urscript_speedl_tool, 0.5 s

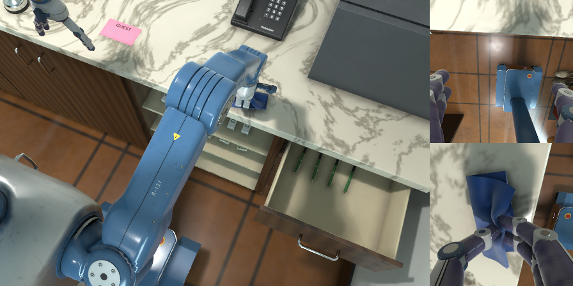R 95 956 560, 4 99 16, -25 16 -95, 0, tips 0 -10 146, 12 5 147, -12 5 147. L -401 786 650, 0 100 0, 92 0 -40, 126, tips 0 75 145, 12 -74 147, -12 -74 147. Camera 1208, 0 92 39, 100 0 0

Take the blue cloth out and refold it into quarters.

speedl(in_tool([0.000, 0.000, 0.000, 0.00, 0.00, 0.00]), a=5) # right
rq_move(203) # right
set_thumb([0.000, -0.044, 0.005]) # right
set_index([0.000, 0.045, 0.004]) # right
set_middle([0.000, 0.044, 0.004]) # right
speedl(in_tool([0.000, 0.000, 0.000, 0.00, 0.00, 0.00]), a=5) # left
rq_move(0) # left
set_thumb([0.000, 0.000, 0.000]) # left
set_index([0.000, 0.000, 0.000]) # left
set_middle([0.000, 0.000, 0.000]) # left
